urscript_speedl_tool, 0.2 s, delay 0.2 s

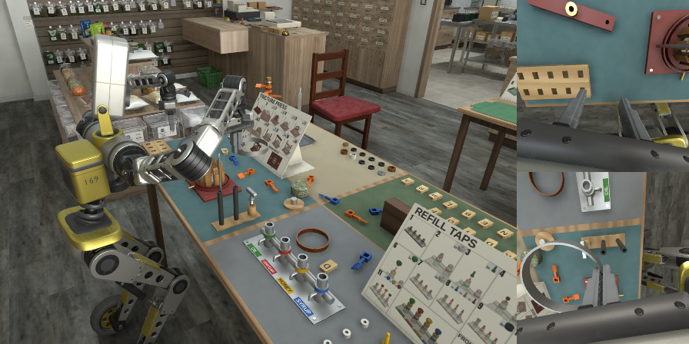R -72 519 1104, 0 100 0, -79 0 -62, 3. L -386 615 1561, 0 100 0, 26 0 -97, 50. Base. Camera 817, 0 48 88, 100 0 0

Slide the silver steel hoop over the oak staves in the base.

speedl(in_tool([-0.207, -0.010, 0.048, -0.01, 0.02, 0.11]), a=5) # right
rq_move(254) # right
speedl(in_tool([0.000, 0.000, 0.000, 0.00, 0.00, 0.00]), a=5) # left
rq_move(139) # left
set_base([0.000, 0.000, 0.00])
